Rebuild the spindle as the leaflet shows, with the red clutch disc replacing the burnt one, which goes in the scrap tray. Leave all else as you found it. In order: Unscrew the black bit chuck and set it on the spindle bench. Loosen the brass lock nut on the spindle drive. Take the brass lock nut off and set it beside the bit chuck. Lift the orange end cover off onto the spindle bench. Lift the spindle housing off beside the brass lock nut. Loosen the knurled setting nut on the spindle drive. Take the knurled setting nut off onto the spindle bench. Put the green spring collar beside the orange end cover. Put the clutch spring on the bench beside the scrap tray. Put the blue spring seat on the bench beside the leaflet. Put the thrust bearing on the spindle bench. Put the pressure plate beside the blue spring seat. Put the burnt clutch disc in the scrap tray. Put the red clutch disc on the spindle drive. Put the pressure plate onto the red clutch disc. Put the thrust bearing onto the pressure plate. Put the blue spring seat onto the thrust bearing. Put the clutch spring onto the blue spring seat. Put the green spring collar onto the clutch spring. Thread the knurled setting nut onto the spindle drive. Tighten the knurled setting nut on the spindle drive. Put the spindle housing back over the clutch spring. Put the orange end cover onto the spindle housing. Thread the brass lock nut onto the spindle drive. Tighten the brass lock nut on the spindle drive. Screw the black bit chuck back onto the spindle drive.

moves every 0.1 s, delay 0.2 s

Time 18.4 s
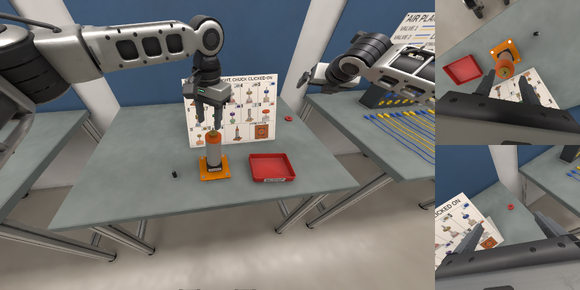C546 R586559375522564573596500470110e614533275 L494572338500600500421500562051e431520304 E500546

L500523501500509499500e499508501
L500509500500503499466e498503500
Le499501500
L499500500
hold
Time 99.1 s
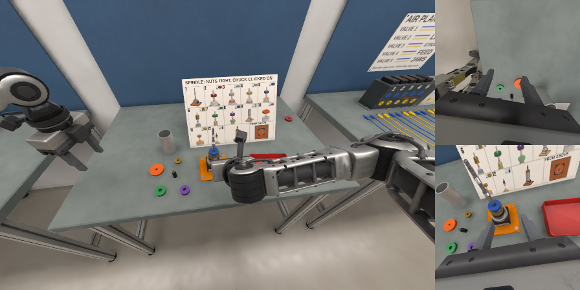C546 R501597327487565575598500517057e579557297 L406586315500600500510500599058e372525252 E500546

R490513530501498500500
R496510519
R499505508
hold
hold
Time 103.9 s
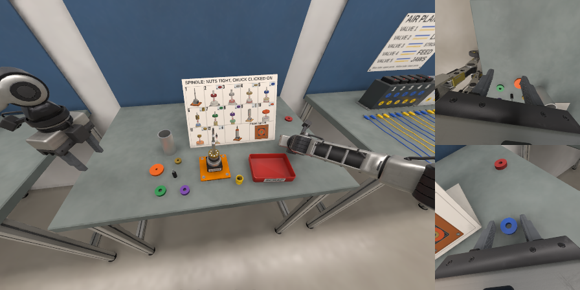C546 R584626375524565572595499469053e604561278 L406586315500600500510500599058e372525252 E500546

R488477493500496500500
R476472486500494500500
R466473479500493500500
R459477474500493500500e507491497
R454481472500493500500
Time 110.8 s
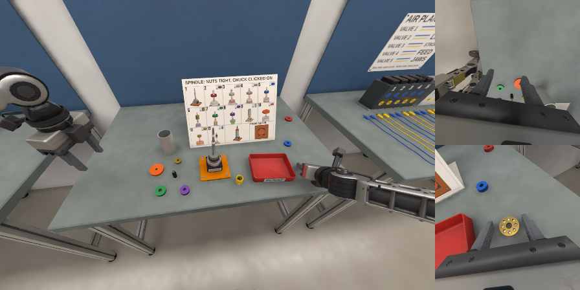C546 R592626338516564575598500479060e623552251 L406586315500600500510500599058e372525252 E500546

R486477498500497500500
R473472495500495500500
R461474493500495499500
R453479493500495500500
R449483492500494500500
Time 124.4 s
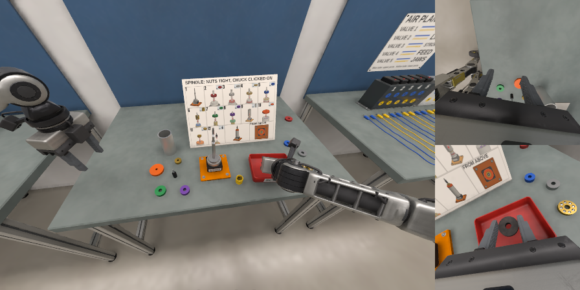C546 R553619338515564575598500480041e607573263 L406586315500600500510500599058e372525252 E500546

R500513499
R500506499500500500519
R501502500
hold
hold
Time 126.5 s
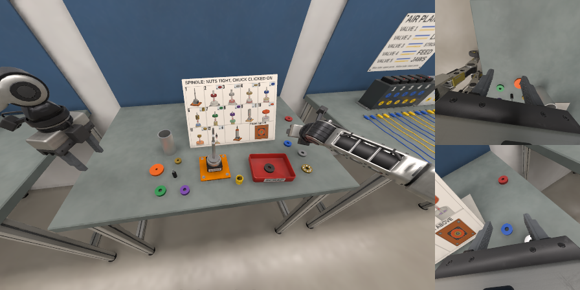C546 R591609375522565573596500472068e610561270 L406586315500600500510500599058e372525252 E500546

R526514527501502500500
R517513516
R508509507
hold
hold
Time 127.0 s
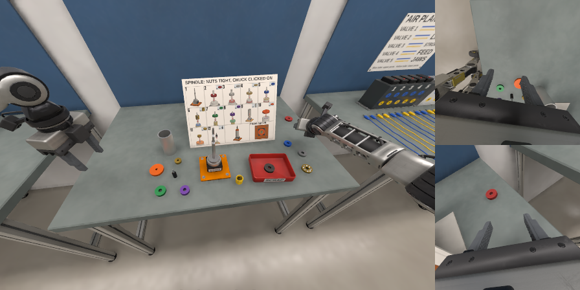C546 R604615388523564573595501469068e602562278 L406586315500600500510500599058e372525252 E500546

hold
hold
B508500500
B523500500
B539500500
B550500500
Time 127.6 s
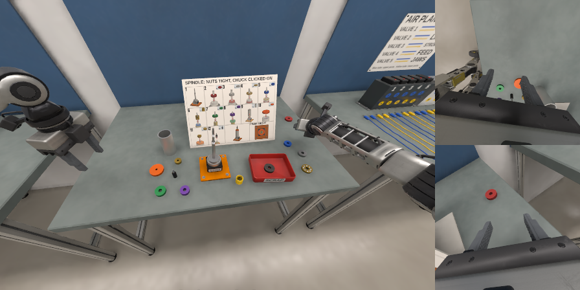C546 R604614388523564573595501469068e602563281 L406586316500600500510500599058e372525255 E500546

B555500500
B554500500
B548500500
B537500500
B522500500
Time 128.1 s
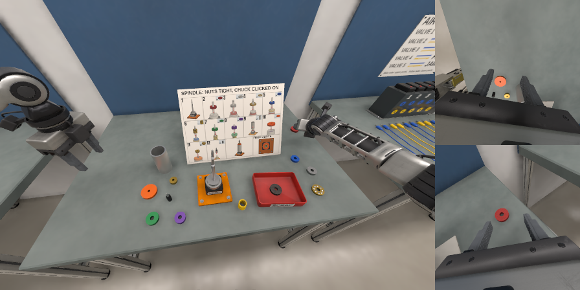C546 R604615388523564573595500469068e602562280 L406586315500600500510500599058e372525254 E500546

hold
hold
hold
hold
hold
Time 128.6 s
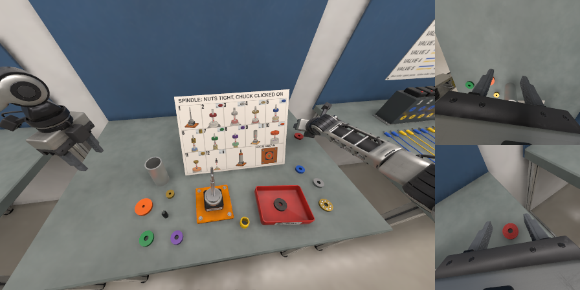C546 R604615388523564573595500469068e602563279 L406586315500600500510500599058e372525252 E500546

hold
hold
R498512501
R497523502
R497526502
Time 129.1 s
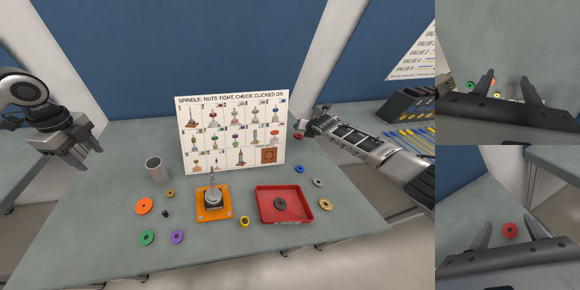C546 R604616388524564573595500469068e602563279 L406586315500600500510500599058e372525252 E500546

R499520501
R500512500
R500505499
hold
hold
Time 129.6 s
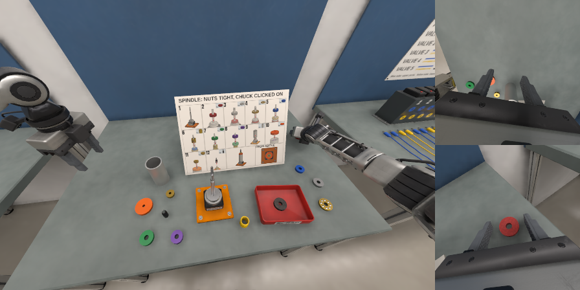C546 R603626388523564573595500469068e597567280 L406586315500600500510500599058e372525252 E500546

hold
R500500500500500499460
hold
hold
hold
hold
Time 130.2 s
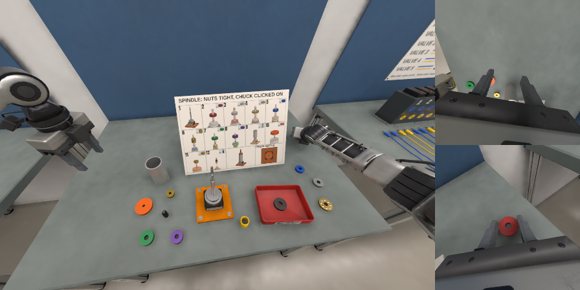C546 R603626388524564573595500469041e597567280 L406586315500600500510500599058e372525252 E500546

hold
R500495501500500501500
R500487499500499501500
R496473491500497500500
R490462482500496500500
R484460474500495501500
R478463469500494500500
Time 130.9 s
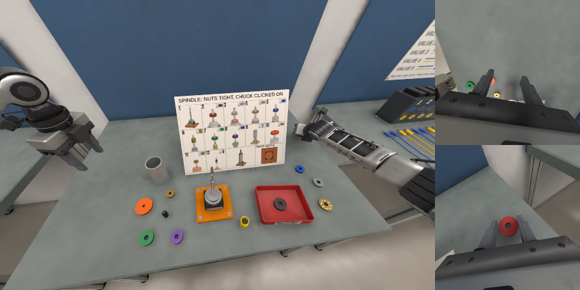C546 R601615384521564574596500472041e605563275 L406586315500600500510500599058e372525252 E500546

R473466467500494500500
R469466466499494500500
R467467466499495500500
R466469468500495500500
R464471470500494501500
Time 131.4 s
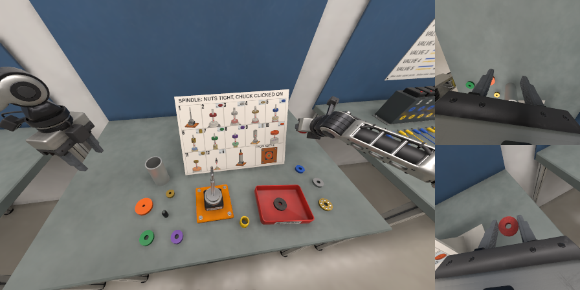C546 R586596367513564576598500483041e617555264 L406586315500600500510500599058e372525252 E500546

R461471471500494501500
R459471473500494500500
R459472475499494500500
R457473477499495500500
R454474479500495500500
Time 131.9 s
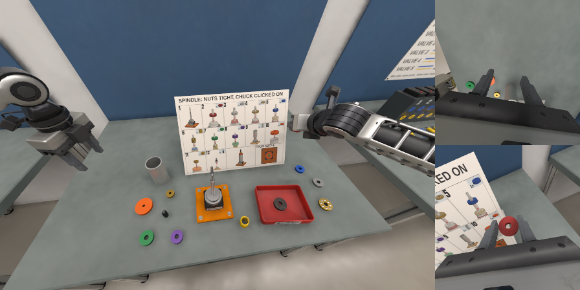C546 R565580351505564576600500494041e618551263 L406586315500600500510500599058e372525252 E500546

R452476481500494500500
R450478483500494500500
R449479485500494500500
R449480487500495500500
R448482490500495500500
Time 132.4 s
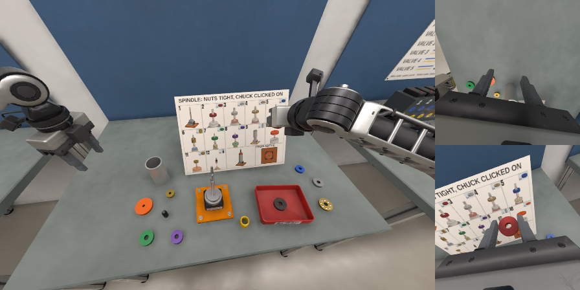C546 R539568341497564577600500504041e607553279 L406586315500600500510500599058e372525252 E500546

R447484494500494500500
R447487497500494500500
R447491499500494501500
R447497502500494501500
R451505505500495500500
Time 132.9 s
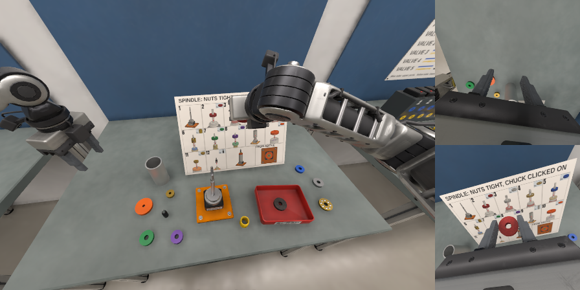C546 R511560338489564576599500514041e584551296 L406586315500600500510500599058e372525252 E500546

R465513506500496500500
R481518505
R494513502
hold
hold
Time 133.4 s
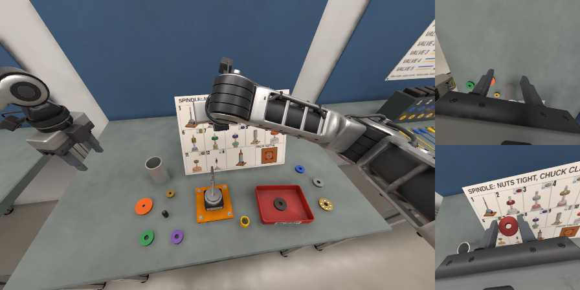C546 R495566340485565575598500520041e571553300 L406586315500600500510500599058e372525252 E500546

hold
B496500500
B484500500
B469500500
R500498497 B455500500
B447500500
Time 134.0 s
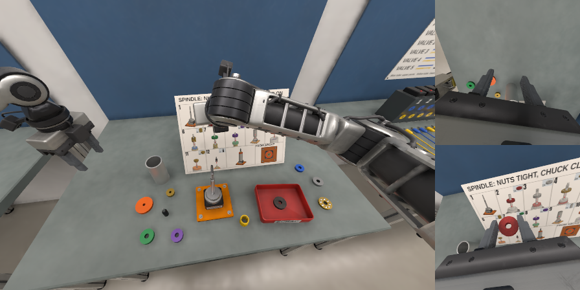C546 R495566340485565574598501520041e572553297 L406587315500600500510500599058e372525249 E500546

B444500500
B448500500
B457500500
B470500500
B486500500
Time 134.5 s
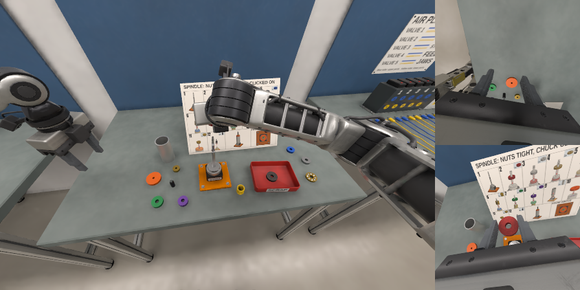C546 R495566340485564575598500520041e572553299 L406586315500600500510500599058e372525251 E500546

hold
hold
hold
hold
hold
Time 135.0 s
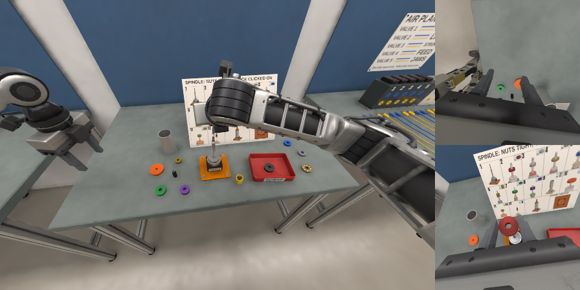C546 R495566340485565575598500520041e572553300 L406586315500600500510500599058e372525252 E500546

hold
hold
R499501500
R499503500
R499506499
R500506499
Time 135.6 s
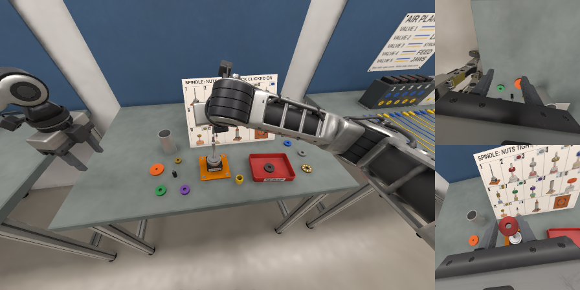C546 R495566340485565575598500520041e572553300 L406586315500600500510500599058e372525252 E500546

R500506500
R499506500
R499506500
R500505500
R500505500
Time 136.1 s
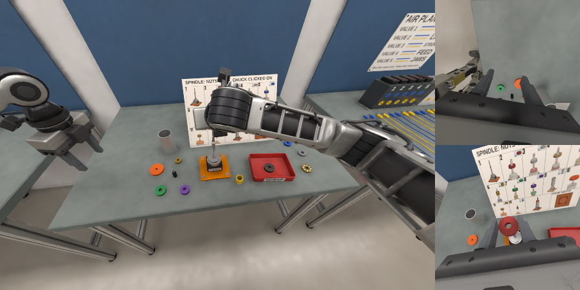C546 R494570340485565575598500520041e572555299 L406586315500600500510500599058e372525252 E500546

R500505500
R500506500
R500506500
R500504500
hold
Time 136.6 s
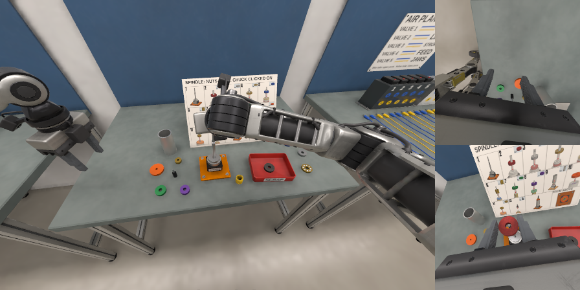C546 R494573340485565575598500520041e572557299 L406586315500600500510500599058e372525252 E500546

hold
R500511500500500499500
R500522501
R500525500501500500500
R500521499
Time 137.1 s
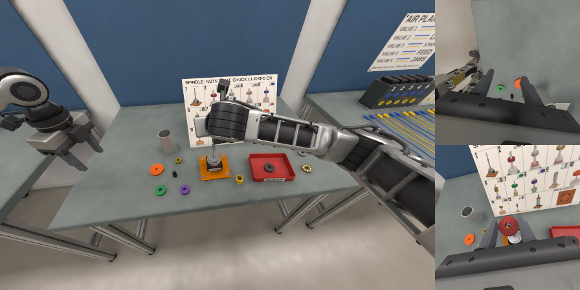C546 R494578340485565575598499520041e573559298 L406586315500600500510500599058e372525252 E500546

R500513499
R500506500
R500502500
hold
hold
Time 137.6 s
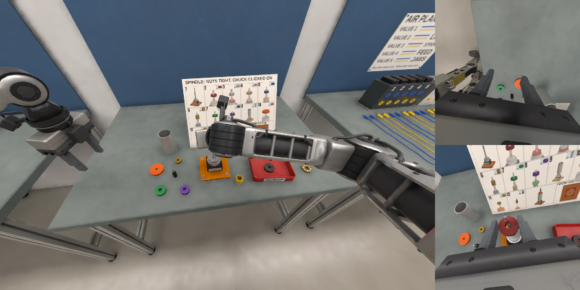C546 R494584340485564575598500520041e573562296 L406586315500600500510500599058e372525252 E500546

R500501500
R501503501
R501504501
R501505501
R500505500
R500504500
R500504500
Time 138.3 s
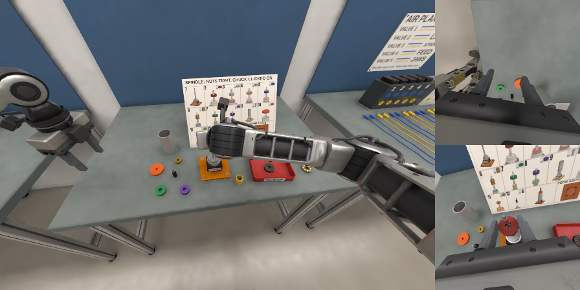C546 R495586340485564575598500520041e574563296 L406586315500600500510500599058e372525252 E500546

R501505500
R501505500
R500504500
R500504500
R500506500499500500500
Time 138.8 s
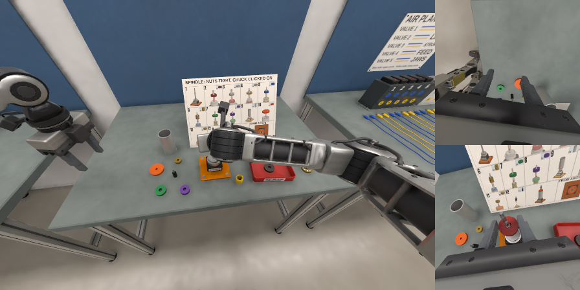C546 R495588340485564575598500520041e574563295 L406586315500600500510500599058e372525252 E500546

R500500500500500500500
R500500500499500499500
hold
hold
hold
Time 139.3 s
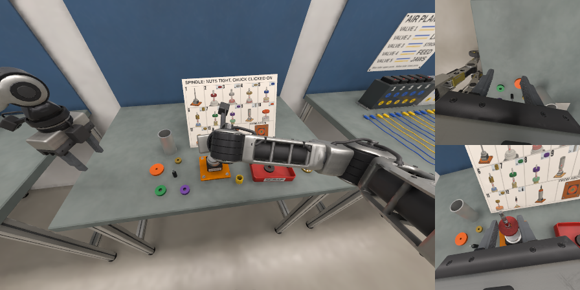C546 R495588340485564575598499520041e574563295 L406586315500600500510500599058e372525252 E500546

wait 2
R500501501
R499502501499500501500
hold
R499502501
R499501500
R500502500
